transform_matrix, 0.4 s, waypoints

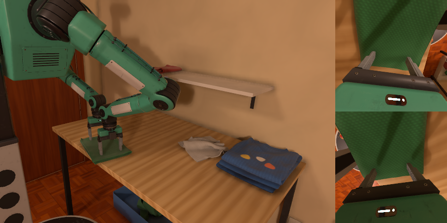R 323 -72 30, 1 -1 -100, 97 -24 1, 90. L 365 110 30, 0 1 -100, -97 24 0, 90. Base. Camera -225 -965 584, 69 65 -32, 69 -72 4
right matrix: 0.241 0.970 0.007 0.323 0.970 -0.241 -0.008 -0.072 -0.006 0.009 -1.000 0.030; gripper: 0.090
left matrix: -0.241 -0.971 0.002 0.365 -0.971 0.241 0.006 0.110 -0.006 0.000 -1.000 0.030; gripper: 0.090
base: 0.000 0.000 0.000

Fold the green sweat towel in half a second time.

right matrix: 0.267 0.964 0.006 0.325 0.964 -0.267 -0.008 -0.074 -0.006 0.008 -1.000 0.054
left matrix: -0.252 -0.967 0.030 0.362 -0.968 0.252 0.008 0.110 -0.015 -0.027 -1.000 0.056
